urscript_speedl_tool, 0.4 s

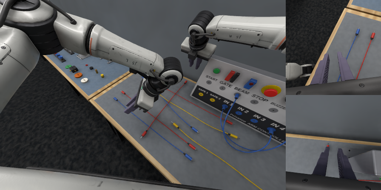R 289 324 495, 37 84 39, 72 0 -69, 24. L -65 388 253, -54 84 8, 17 1 99, 24. Base. Head 6 50. Camera 508, 0 76 65, 100 0 0

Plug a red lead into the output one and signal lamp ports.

speedl(in_tool([0.023, -0.042, 0.095, -0.08, -0.01, 0.10]), a=5) # right
rq_move(208) # right
speedl(in_tool([-0.068, -0.035, 0.000, 0.40, 0.01, -0.61]), a=5) # left
rq_move(208) # left
set_base([0.000, 0.000, 0.000])
set_head([0.00, 0.00])
